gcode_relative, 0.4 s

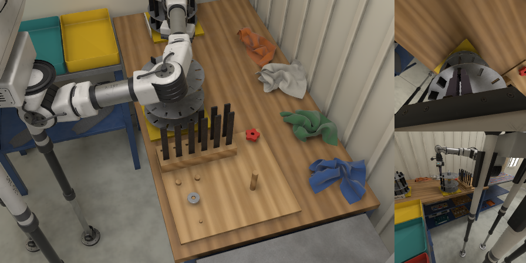R 630 351 1034, 0 0 -100, 95 -30 0, 5. Base. Camera 616 -812 1987, 4 64 -77, 100 -7 0

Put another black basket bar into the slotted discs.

G91 G1 X0.0 Y0.2 Z-3.6 A0.0 B-0.1 C0.5 S24.5
